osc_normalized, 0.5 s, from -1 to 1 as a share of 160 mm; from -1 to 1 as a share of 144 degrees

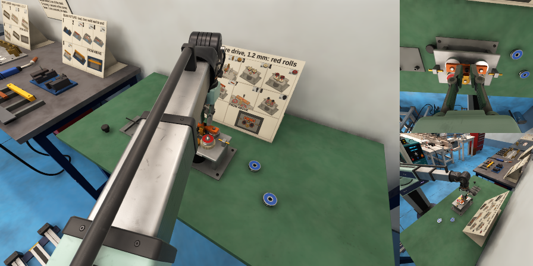R 731 222 142, 0 0 -100, 11 -99 0, 16. Base. Camera 343 -3 546, 58 37 -72, 52 -85 -2

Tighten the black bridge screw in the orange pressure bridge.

[-0.003, 0.005, 0.001, 0.000, 0.000, 0.122, 0.67, 0.000, 0.000, 0.000]
